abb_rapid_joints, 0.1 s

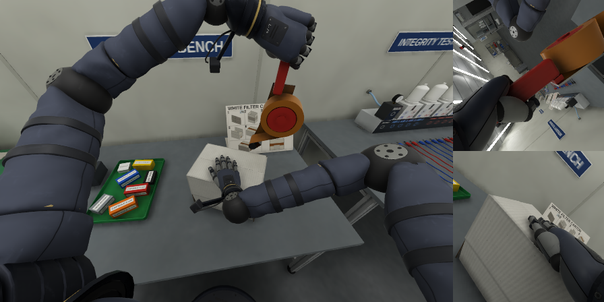R joints 92 2 -116 112 19 -75 110, 462 134 923, 34 16 -93, 84 39 38, 33, tips 55 104 74, 26 146 94, 4 157 97, -18 148 94, -40 124 84. L joints 109 32 -74 89 116 -47 -100, 584 -28 1344, 83 -49 -27, 55 79 25, 0, tips 36 -62 103, 20 -35 73, 5 -34 71, -9 -30 67, -21 -29 64. Torso joints 695. Base. Head 16 42. Camera 130 23 1413, 72 21 -67, 28 -96 0
T_ROB_R: MoveAbsJ [91.9,1.8,-116.3,112.2,18.9,-75.2,110.4], vmax, fine, tool0;
T_ROB_R: g_MoveTo 32.6;
T_ROB_R: Set_thumb [55.2,104.0,73.9];
T_ROB_R: Set_index [26.3,146.3,93.6];
T_ROB_R: Set_middle [4.2,157.1,97.5];
T_ROB_R: Set_ring [-17.7,147.6,94.1];
T_ROB_R: Set_little [-40.3,123.9,84.2];
T_ROB_L: MoveAbsJ [109.5,32.1,-74.3,88.9,115.6,-47.4,-100.1], vmax, fine, tool0;
T_ROB_L: g_MoveTo 0.0;
T_ROB_L: Set_thumb [36.0,-62.1,103.5];
T_ROB_L: Set_index [19.6,-34.8,72.8];
T_ROB_L: Set_middle [5.4,-33.8,71.2];
T_ROB_L: Set_ring [-9.2,-30.2,66.9];
T_ROB_L: Set_little [-20.8,-29.4,64.5];
Set_torso [694.8];
Set_base [0.0,0.0,0.0];
Set_head [16.1,41.8];

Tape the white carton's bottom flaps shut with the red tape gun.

T_ROB_R: MoveAbsJ [91.6,1.9,-116.3,111.5,21.0,-73.7,109.5], vmax, fine, tool0;
T_ROB_R: g_MoveTo 17.6;
T_ROB_R: Set_thumb [54.2,104.1,74.9];
T_ROB_R: Set_index [27.3,140.3,99.6];
T_ROB_R: Set_middle [4.3,151.1,104.5];
T_ROB_R: Set_ring [-18.5,142.6,100.1];
T_ROB_R: Set_little [-40.2,124.2,80.9];
T_ROB_L: MoveAbsJ [111.8,24.1,-76.0,84.3,112.0,-48.2,-96.0], vmax, fine, tool0;
T_ROB_L: Set_thumb [34.6,-65.3,101.9];
T_ROB_L: Set_index [20.5,-44.5,51.7];
T_ROB_L: Set_middle [3.8,-44.8,56.1];
T_ROB_L: Set_ring [-11.7,-39.9,48.6];
T_ROB_L: Set_little [-22.5,-40.5,45.5];
Set_head [15.9,41.8];
